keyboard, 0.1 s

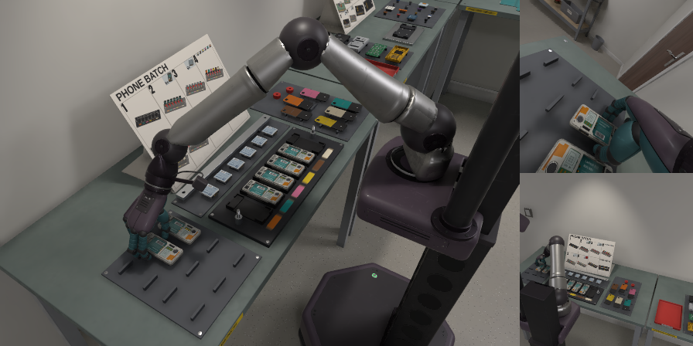R -240 727 565, 0 100 0, -53 0 -85, 50, tips 15 14 124, 23 79 125, 7 80 125, -10 40 66, -22 39 59. Camera 737, 0 67 75, 100 0 0

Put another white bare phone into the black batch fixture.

> x7 thumb 0 5 0 index 0 -5 0 middle 0 -5 0
